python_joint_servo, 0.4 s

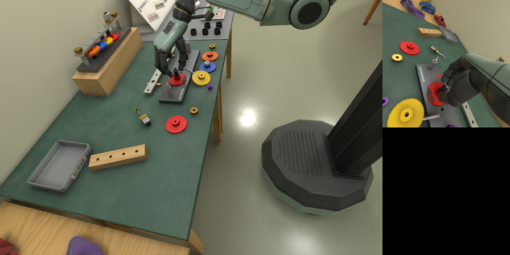R joints 2 24 86 28 -81 -43, 694 92 893, 3 4 -100, 72 69 5, 29, tips 19 32 149, 31 80 150, 8 80 150, -14 49 80. Torso joints 680. Base. Camera 450 665 1310, 24 -58 -78, -97 -20 -15
arm.servo_j([0.029, 0.415, 1.497, 0.484, -1.409, -0.745])
arm.gripper.move(0.029)
arm.move_thumb(0.019, 0.032, 0.149)
arm.move_index(0.031, 0.080, 0.150)
arm.move_middle(0.008, 0.080, 0.150)
arm.move_ring(-0.014, 0.049, 0.080)
torso.move(0.680)
base.move(0.000, 0.000, 0.000)

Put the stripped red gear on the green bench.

arm.servo_j([0.028, 0.401, 1.459, 0.488, -1.360, -0.770])
arm.move_thumb(0.020, 0.031, 0.148)
arm.move_middle(0.008, 0.081, 0.151)
